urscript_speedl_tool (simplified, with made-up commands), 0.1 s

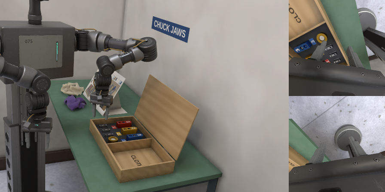R -370 682 1085, 0 100 1, -99 0 -12, 66. L -155 679 1424, 0 100 0, -97 0 23, 58. Base. Camera 880, 4 35 93, 99 -12 0

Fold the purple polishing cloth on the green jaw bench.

right: speedl(in_tool([-0.016, 0.012, -0.004, 0.00, 0.00, 0.00]), a=5)
right: rq_move(103)
left: speedl(in_tool([-0.013, 0.019, -0.004, 0.00, 0.00, 0.00]), a=5)
left: rq_move(120)
set_base([-0.235, 0.000, 0.00])
